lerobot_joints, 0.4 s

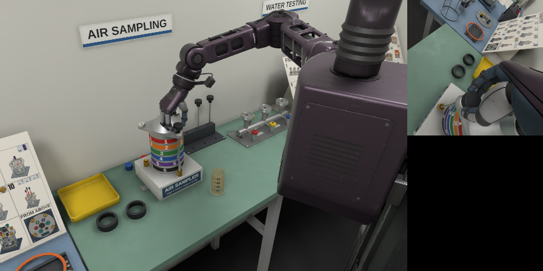R joints 99 56 -110 107 98 -51 -15, 466 -166 1027, -8 -16 -98, 45 87 -18, 22, tips 13 22 104, 20 57 105, 5 57 104, -8 34 49, -18 33 44. Torso joints 745. Base. Camera 47 478 1487, 39 -75 -54, -88 -47 1
{"j1.pos": 99.2, "j2.pos": 56.1, "j3.pos": -109.6, "j4.pos": 107.5, "j5.pos": 98.2, "j6.pos": -51.5, "j7.pos": -15.5, "grip.pos": 27, "thumb_x.pos": 12.9, "thumb_y.pos": 22.5, "thumb_z.pos": 104.2, "index_x.pos": 19.9, "index_y.pos": 56.8, "index_z.pos": 105.0, "middle_x.pos": 4.7, "middle_y.pos": 56.8, "middle_z.pos": 104.5, "ring_x.pos": -8.1, "ring_y.pos": 33.6, "ring_z.pos": 49.1, "little_x.pos": -17.9, "little_y.pos": 33.4, "little_z.pos": 44.2, "t1.pos": 745.2, "forward.pos": 0.0, "left.pos": 0.0, "turn_left.pos": 0.0}

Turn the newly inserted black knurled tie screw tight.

{"j1.pos": 100.6, "j2.pos": 55.5, "j3.pos": -111.1, "j4.pos": 119.4, "j5.pos": 64.9, "j6.pos": -61.6, "j7.pos": 61.2, "grip.pos": 9, "thumb_x.pos": 13.7, "thumb_y.pos": 30.7, "thumb_z.pos": 101.7, "index_x.pos": 19.3, "index_y.pos": 53.8, "index_z.pos": 104.0, "middle_x.pos": 4.7, "middle_y.pos": 53.9, "middle_z.pos": 103.5, "ring_x.pos": -8.2, "ring_y.pos": 34.6, "ring_z.pos": 48.0, "little_x.pos": -17.7, "little_y.pos": 33.8, "little_z.pos": 43.6, "t1.pos": 745.2, "forward.pos": 0.1, "left.pos": 0.0, "turn_left.pos": 0.0}
